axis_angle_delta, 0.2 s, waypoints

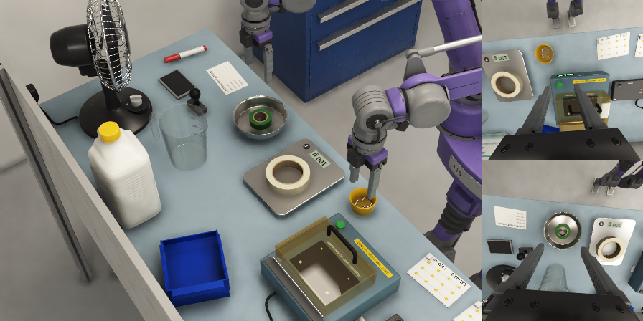R 427 -491 207, 0 0 -100, 0 100 0, 75. L 453 -50 197, 0 0 -100, -1 100 0, 46. Camera 1130 616 1383, -32 -57 -76, -83 55 -6

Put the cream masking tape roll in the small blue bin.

right position: 0.5 0.5 -0.1; rotation: -0.18 -0.80 -0.57 0.9; gripper: 4.6
left position: 0.4 0.1 0.0
